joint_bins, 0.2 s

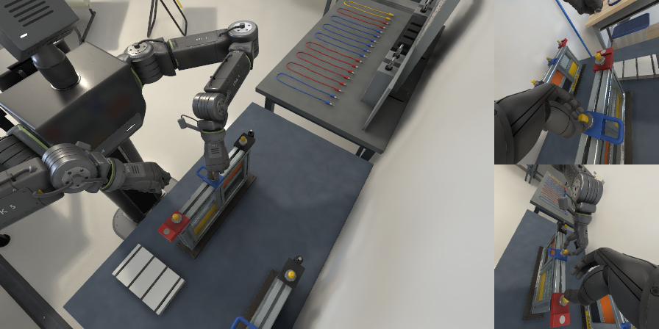R joints 139 51 -113 136 108 -46 25, 352 -62 392, 0 0 -100, 51 86 1, 26, tips 12 20 105, 20 58 106, 6 59 105, -9 34 55, -18 33 50. L joints 97 54 -91 133 78 -61 38, 409 85 293, -6 0 -100, -70 71 4, 12, tips 13 -26 105, 20 -51 106, 5 -49 106, -8 -36 47, -18 -35 43. Torso joints 722. Base. Camera 684 -175 965, -27 44 -86, 83 55 2

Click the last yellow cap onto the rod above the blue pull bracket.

128 128 128 128 128 128 128 82 128 128 128 128 128 128 128 128 128 128 128 128 128 128 128 128 128 128 128 128 128 128 72 128 133 128 128 123 127 128 119 127 128 128 129 128 128 128 128 128 128 128
